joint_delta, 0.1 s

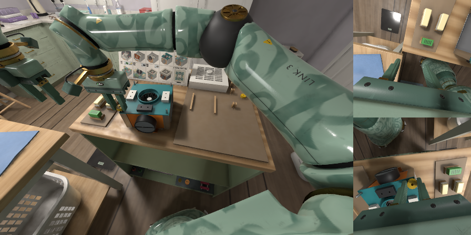R joints 118 -6 -98 66 -106 107 -121, 519 82 979, 0 -1 -100, 38 92 0, 25. L joints 126 42 -108 81 144 -111 45, 578 282 1015, 0 0 -100, -47 -88 0, 60. Torso joints 236. Base. Head -17 50. Camera 185 -22 1265, 61 -19 -77, -29 -96 0

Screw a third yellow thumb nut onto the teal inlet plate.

R496502501501497500545494 B500500500
